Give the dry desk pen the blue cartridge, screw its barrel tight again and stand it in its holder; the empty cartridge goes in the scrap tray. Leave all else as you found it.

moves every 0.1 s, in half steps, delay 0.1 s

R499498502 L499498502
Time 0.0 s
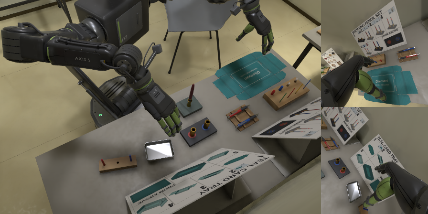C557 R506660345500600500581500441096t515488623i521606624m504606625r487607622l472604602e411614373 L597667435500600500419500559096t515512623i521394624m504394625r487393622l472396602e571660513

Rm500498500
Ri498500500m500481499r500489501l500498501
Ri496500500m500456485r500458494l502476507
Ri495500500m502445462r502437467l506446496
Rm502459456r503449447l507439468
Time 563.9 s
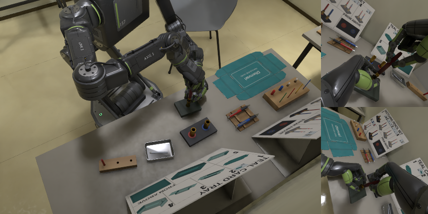C557 R537688396500600491593497464004t515534624i523552625m506555624r490543556l478542551e454636360 L538708397444531424420500559007t515469624i515438626m507456574r490459565l478461560e525716519

hold
hold
R499494502t500508498
R499492502
Ri499498499
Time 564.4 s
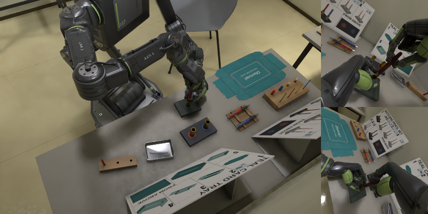C557 R537688396500600492593497464005t515534624i523552625m506555624r490543556l478542551e454636360 L538708397444531424420500559007t515469624i515438626m507456574r490459565l478461560e525716519

Rm500495498
hold
hold
R500498500502500501500
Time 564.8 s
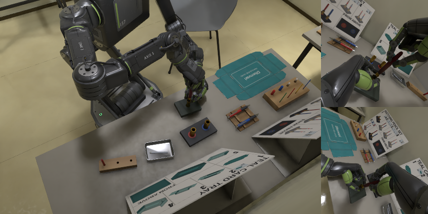C557 R537688396500600491593497464005t515534624i523553625m506556625r490543556l478542551e454636360 L538708397444531424420500559007t515469624i515438626m507456574r490459565l478461560e525716519

R500498500505500503500
hold
hold
hold
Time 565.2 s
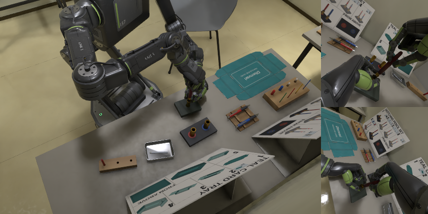C557 R537688396499600494593499464005t515534624i523553625m506556625r490543556l478542551e454636360 L538708397444531424420500559007t515469624i515438626m507456574r490459565l478461560e525716519

hold
R501500502
hold
R501500502
R501500502
R499502502
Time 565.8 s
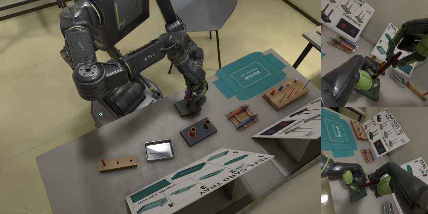C557 R537688396499600494593499464005t515534624i523553625m506556625r490543556l478542551e454636360 L538708397444531424420500559007t515469624i515438626m507456574r490459565l478461560e525716519

hold
R498500501
R498500501
R499502502
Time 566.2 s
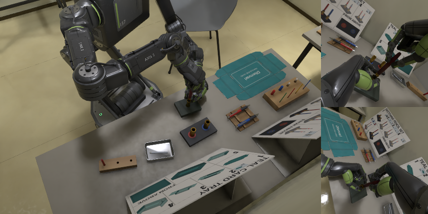C557 R537689396499600494593499464005t515534624i523553625m506556625r490543556l478542551e454637360 L538708397444531424420500559007t515469624i515438626m507456574r490459565l478461560e525716519

hold
R499500502
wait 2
Lt500496500i500505500
hold
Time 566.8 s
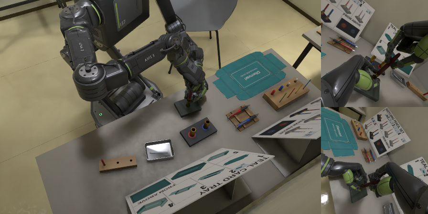C557 R537689396499600494593499464005t515534624i523553625m506556625r490543556l478542551e454637360 L538708397444531424420500559007t515469624i515438626m507456574r490459565l478461560e525716519

Li501506500
Lt500497501i501506500
Lt500497500i500501499
Li501506498l501500499
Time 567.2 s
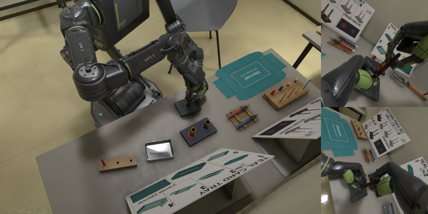C557 R537689396499600494593499464005t515534624i523553625m506556625r490543556l478542551e454637360 L538708397444531424420500559001t515465625i516442627m507456574r490459565l478461560e525716519

Lt501493497i502509496m500500497r500500498l501499498
Lt501491496i502513496r500500497l501500497
Lt501490496i502512496m500500497l501500497
Lt501489497i502512496m500500497r500500497l501500497
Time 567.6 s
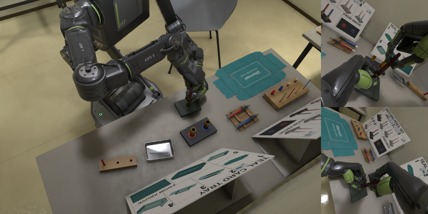C557 R537689396499600494593499464005t515534624i523553625m506556625r490543556l478542551e454637360 L538708397444531424420500559000t515464624i516444626m507456571r490459563l479461558e525716519

Li502512496m500500497r500500497
Li502513496m500500497l500500498
Lm500500497r499500497l500500498
Rt499508497i500498499m500494497 Li502513495m500500497l500500498
